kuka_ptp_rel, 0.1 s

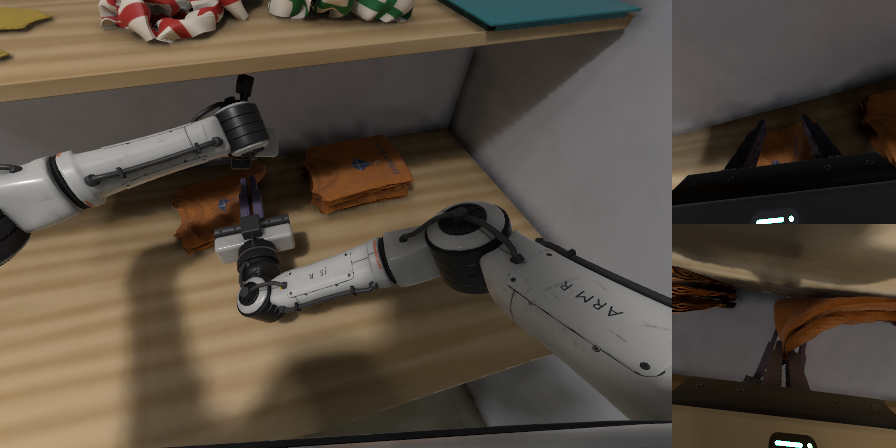R joints 65 -11 -117 71 -23 -80 -62, 585 153 880, 98 22 1, -22 98 0, 6. L joints 74 25 -84 84 28 -84 -110, 677 190 891, 67 32 -67, 23 -95 -23, 65. Torso joints 332. Base. Head -3 52. Camera 145 -4 1294, 62 -3 -78, -5 -100 0

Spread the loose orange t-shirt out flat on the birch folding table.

R: PTP_REL {A1 0.04, A2 0.01, A3 -0.10, A4 0.04, A5 -0.30, A6 -0.13, A7 0.11}
R: GRIP(5.7)
L: PTP_REL {A1 0.26, A2 -1.17, A3 -0.24, A4 -1.16, A5 0.00, A6 -0.47, A7 -0.44}
